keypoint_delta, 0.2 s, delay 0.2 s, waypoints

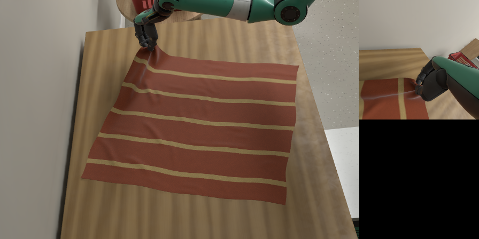R -225 1228 1658, -1 100 -6, -63 4 77, 0, tips 23 51 150, 30 70 153, 6 72 153. Camera 1304, -7 69 72, 100 10 0

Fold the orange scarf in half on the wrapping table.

R576443493504498484498500477t500502499i500498499m500500500
